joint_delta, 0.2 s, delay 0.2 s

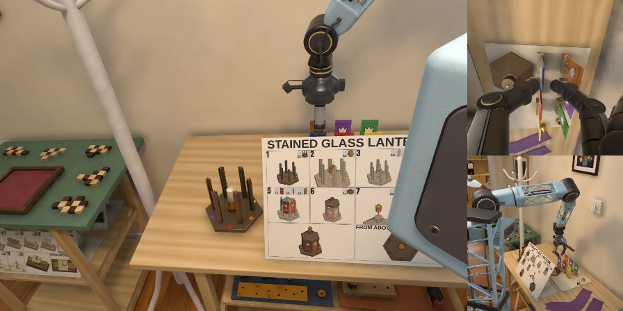R joints 54 80 37 91 94 -36 -99, 684 -337 152, 6 -8 -100, 67 -74 10, 15, tips 0 -20 176, 30 125 157, 0 18 178, -30 125 157. Torso joints 885. Camera 143 308 680, 69 -42 -60, -59 -79 -13

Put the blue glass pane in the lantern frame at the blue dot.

R493522491481490509504494t500504500i500500500m500496500r500499500
